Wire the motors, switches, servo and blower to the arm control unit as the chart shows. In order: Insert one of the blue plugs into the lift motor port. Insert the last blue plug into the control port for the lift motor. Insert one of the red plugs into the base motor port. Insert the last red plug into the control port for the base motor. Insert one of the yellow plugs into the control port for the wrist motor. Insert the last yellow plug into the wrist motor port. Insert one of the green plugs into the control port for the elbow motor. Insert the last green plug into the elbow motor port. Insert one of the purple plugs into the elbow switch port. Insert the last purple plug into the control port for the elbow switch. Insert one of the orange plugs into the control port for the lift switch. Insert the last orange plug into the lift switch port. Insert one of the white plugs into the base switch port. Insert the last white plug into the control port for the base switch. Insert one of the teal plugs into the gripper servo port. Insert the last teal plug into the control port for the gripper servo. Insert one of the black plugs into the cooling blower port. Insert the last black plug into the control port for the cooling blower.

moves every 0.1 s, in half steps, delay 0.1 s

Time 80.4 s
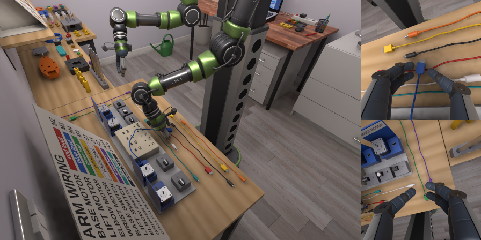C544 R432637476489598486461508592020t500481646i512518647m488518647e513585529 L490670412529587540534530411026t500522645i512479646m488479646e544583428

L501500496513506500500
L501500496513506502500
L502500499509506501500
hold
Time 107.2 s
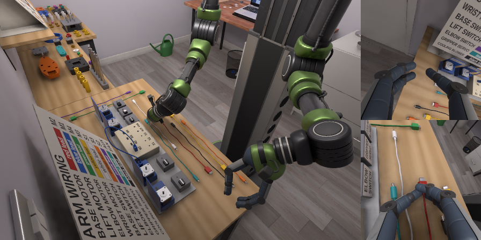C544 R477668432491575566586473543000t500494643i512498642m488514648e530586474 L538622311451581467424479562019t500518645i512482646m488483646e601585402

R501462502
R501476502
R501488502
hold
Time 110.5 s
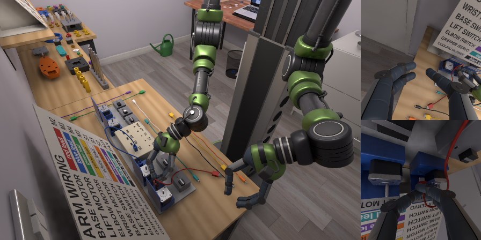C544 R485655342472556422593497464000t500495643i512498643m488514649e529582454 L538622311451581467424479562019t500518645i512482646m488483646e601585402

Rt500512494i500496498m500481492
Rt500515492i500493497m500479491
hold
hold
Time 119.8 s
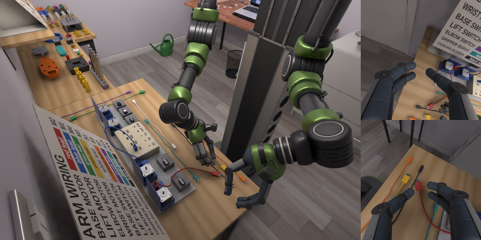C544 R532659364548574452458472414026t500478646i512521647m488521647e524581452 L538622311451581467424479562019t500518645i512482646m488483646e601585402

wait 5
R499498502
hold
hold
R504508499500496500500t500503499i500498499m500498499
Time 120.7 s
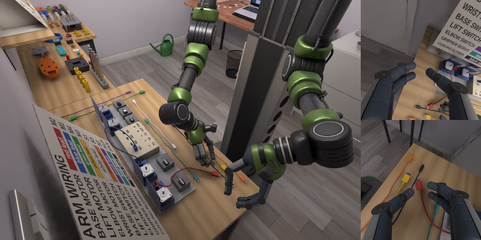C544 R532660364548574452458472414026t500478646i512521647m488521647e524581452 L538622311451581467424479562019t500518645i512482646m488483646e601585402

R508520493502494499500t500510497i500493498m500493498
R512534486502488499500t500503499i500498499m500498499
R514544485502486501500t500509497i500493498m500493498
R513542488501488502500t500498501i500500501m500499501
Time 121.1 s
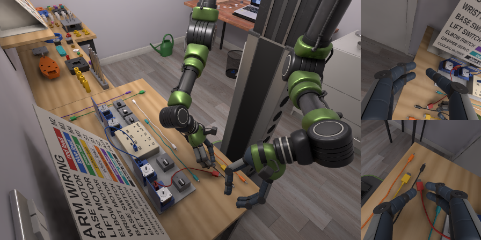C544 R534664362550574455462472412016t500484644i512517646m488517645e522577443 L538622311451581467424479562019t500518645i512482646m488483646e601585402

R508536493t500503500i500498500m500498500
R506526498t500496502i500501501m500501501
R502518501t500503500i500498500m500498500
Rt500497501i500501501m500501501
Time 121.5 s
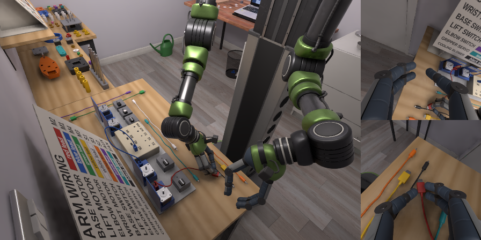C544 R535670361552574457465472410014t500484645i512516646m488516646e520573436 L538622311451581467424479562019t500518645i512482646m488483646e601585402

R501502504t500498501
hold
Rt500502501i500496500m500496500
Rt500503501i500495500m500495500
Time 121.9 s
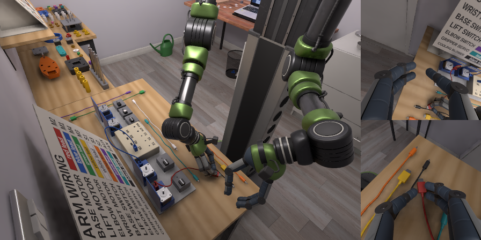C544 R535671361551574457465473410012t500486645i512515647m488515647e520573435 L538622311451581467424479562019t500518645i512482646m488483646e601585402

Rt500504501i500495500m500495500
Rt500504500i500495500m500495500
Rt500501500i500495500m500499500
Rt500499500i500495500
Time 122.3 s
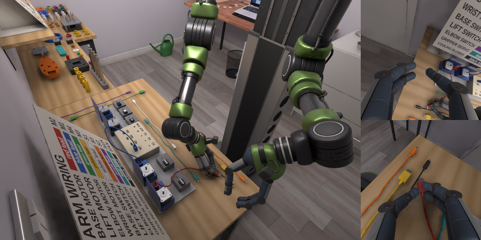C544 R535671361551574457465472410006t500488646i512510647m488512647e520573436 L538622311451581467424479562019t500518645i512482646m488483646e601585402

Ri500495500m500500499
Ri500495500
R501500502i500495500
Ri500494500
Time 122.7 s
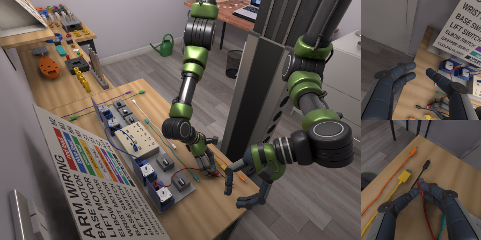C544 R535671361551574457465472410004t500488646i512505647m488513647e520573436 L538622311451581467424479562019t500518645i512482646m488483646e601585402

Rt500510496i500493496m500492497
Rt500520490i500486492m500485494
Rt500527485i500481488m500479490
hold
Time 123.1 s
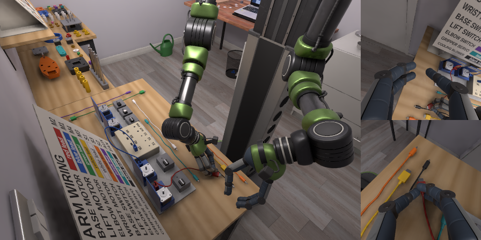C544 R535671361551574457465472410000t500493643i512498643m488514647e520573435 L538622311451581467424479562019t500518645i512482646m488483646e601585402

hold
Rt500520488i500488493
hold
R501494502
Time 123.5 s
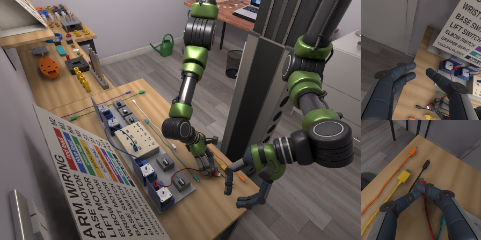C544 R535671361551574457465472410000t500494642i512497643m488514647e520573436 L538622311451581467424479562019t500518645i512482646m488483646e601585402

R501484502
R501468502t500517490i500490494m500478490
R501456502t500512494i500493497m500482492
R501458504
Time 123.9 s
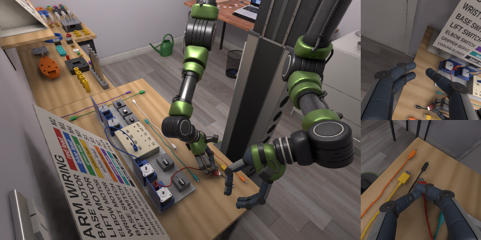C544 R535666361551575457465472410000t500494642i512497643m488514648e521576440 L538622311451581467424479562019t500518645i512482646m488483646e601585402

R501468504
R501480504
hold
hold
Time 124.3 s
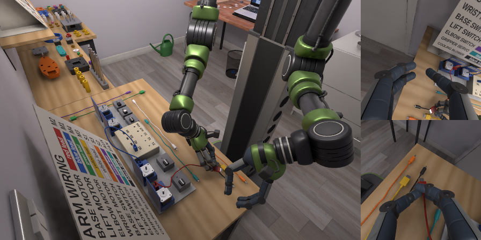C544 R535662361551575457465473410000t500494643i512497643m488514648e522577443 L538622311451581467424479562019t500518645i512482646m488483646e601585402

hold
hold
R499498502495498504500
R496498501490496509500
R494494502480494517500
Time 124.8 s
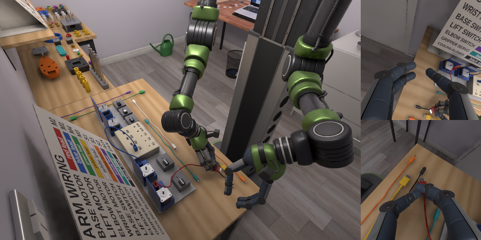C544 R535662361549575455468468411000t500494643i512497643m488514648e523578444 L538622311451581467424479562019t500518645i512482646m488483646e601585402

R491488505472492523500
R486474509462492533500
R479462513455490539500
R464458519455492543500
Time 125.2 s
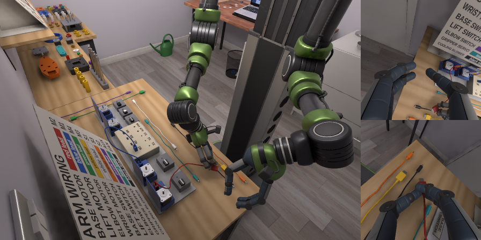C544 R532659361539573443479447418000t500494643i512497643m488514648e528583458 L538622311451581467424479562019t500518645i512482646m488483646e601585402

R447462527458494546500t500515492i500491495m500480491
R421474537465498550500t500518490i500489494m500478490
R401486545470500553500t500520488i500487492m500476488
R385496554475500556500
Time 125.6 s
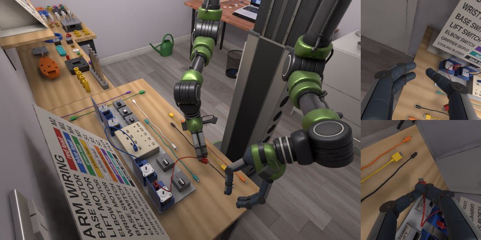C544 R516653368517567427504426433000t500494642i512497643m488514648e532586476 L538622311451581467424479562019t500518645i512482646m488483646e601585402

R377500563480500558500i500487493
R378498573486498563500
R382490580488496564500
R394480585491494567500
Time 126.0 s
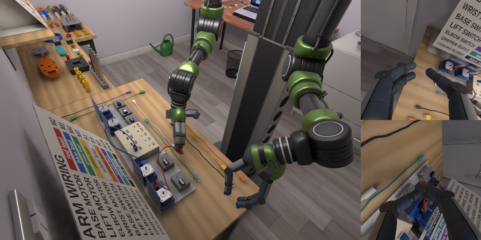C544 R494652380495562422534427440000t500494642i512497643m488514648e537585489 L538622311451581467424479562019t500518645i512482646m488483646e601585402

R403472586493490567500
R411468577500486567500
R414468562503482566500
R417474536507480565500
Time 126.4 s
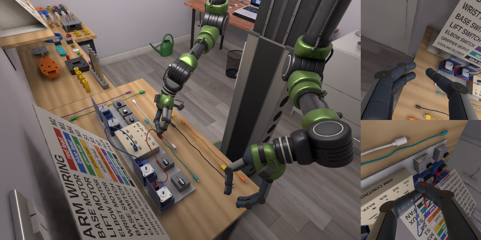C544 R480647392480557420562445445000t500494642i512497643m488514648e544583499 L538622311451581467424479562019t500518645i512482646m488483646e601585402

R416480511510476562500
R413490483512474559500
R413498468514474554500t500519489
R424512465513478544500
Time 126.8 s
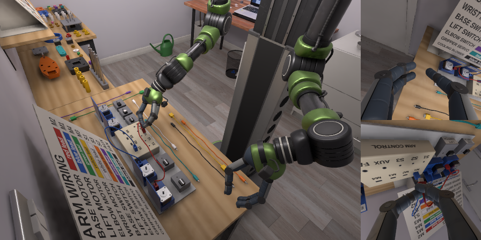C544 R463645391472554421587479455000t500494642i512497643m488514648e543584494 L538622311451581467424479562019t500518645i512482646m488483646e601585402

R441522470512482534500
R463532482509488522500
R483536491506494513500t500517491i500489494m500478490
R495532497t500512494i500493496m500482492
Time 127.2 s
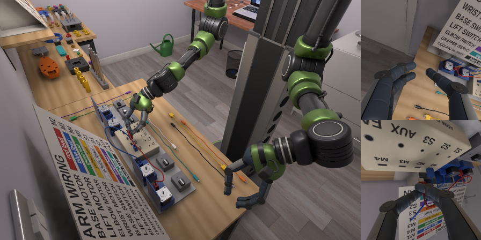C544 R456649387471555422592493461000t500494642i512497643m488514648e538585487 L538622311451581467424479562019t500518645i512482646m488483646e601585402

R500524500
hold
R501504502
hold
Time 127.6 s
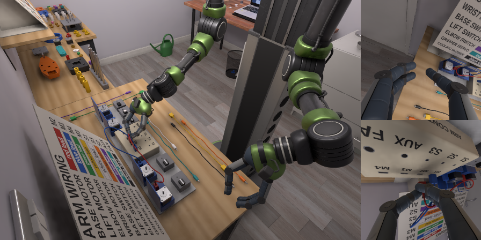C544 R456653387471555422592493461000t500494642i512497643m488514648e537586486 L538622311451581467424479562019t500518645i512482646m488483646e601585402

R501500502
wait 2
R503504503
R504510505
R504510505
R501506504
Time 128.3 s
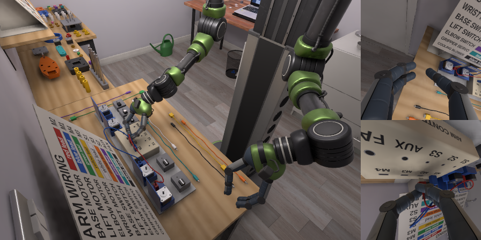C544 R456654388471555422592493461000t500494642i512497643m488514648e537586486 L538622311451581467424479562019t500518645i512482646m488483646e601585402

R501504502
R502506501
R502506501
R503506503
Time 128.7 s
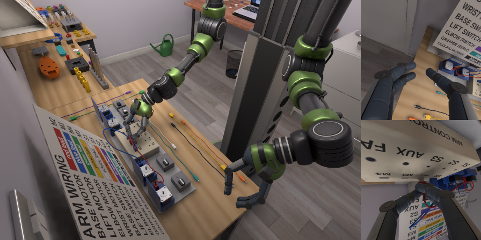C544 R456655388471555422592493461000t500494642i512497643m488514648e537586485 L538622311451581467424479562019t500518645i512482646m488483646e601585402

R501506504t500514493i500492496m500481492
R501506504t500516491i500490494m500479490
R501506502t500519489i500488493m500477489
Ri500487493m500476489
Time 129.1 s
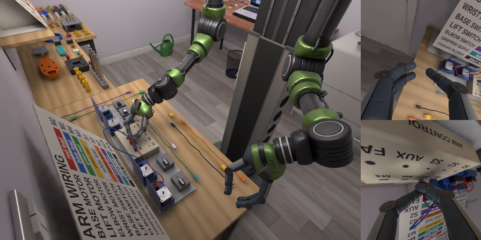C544 R456656388471555422592493461000t500494642i512497643m488514648e537586485 L538622311451581467424479562019t500518645i512482646m488483646e601585402

Rt500519489
R501504502500500500500
hold
hold
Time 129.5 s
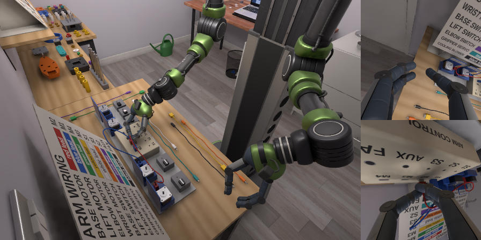C544 R456656388471555421592493461000t500494642i512497643m488514648e537586485 L538622311451581467424479562019t500518645i512482646m488483646e601585402

R499506504
R497508505m500476488
R497510505
R499512504
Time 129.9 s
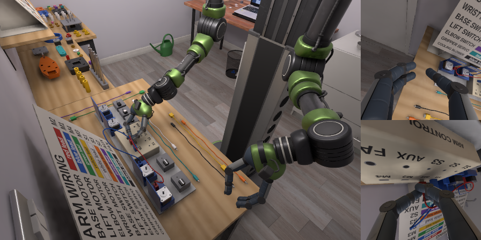C544 R456656388471554421592493461000t500495642i512497643m488515648e537586485 L538622311451581467424479562019t500518645i512482646m488483646e601585402

R500516506
R500518506
R499518504
R499518504
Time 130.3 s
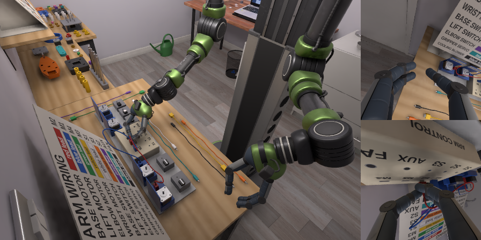C544 R456656388471554421592493461000t500495642i512497643m488515648e537586485 L538622311451580467424479562019t500518645i512482646m488483646e601585402

R499518504
hold
hold
hold
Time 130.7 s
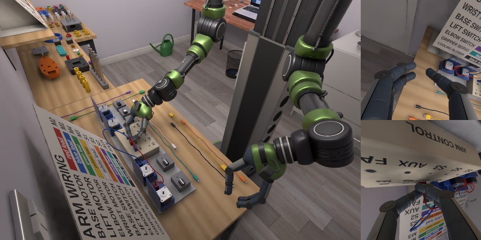C544 R456657388471554421592493461000t500495642i512497643m488515648e536586484 L538622311451581467424479562019t500518645i512482646m488483646e601585402

R499504502500500500500
R501500502i500488493m500476489
Rt500512494i500495497m500482492
R500498500t500498500i500509501m500494496
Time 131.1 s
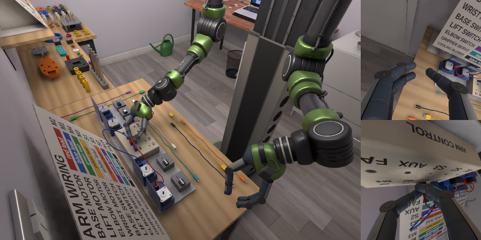C544 R456657388471554421592493462000t500495642i512497643m488515648e537586485 L538622311451581467424479562019t500518645i512482646m488483646e601585402

Rt500488503i500519503m500502499
Rt500487503m500503499
Ri500519505m500503499
Ri500515504
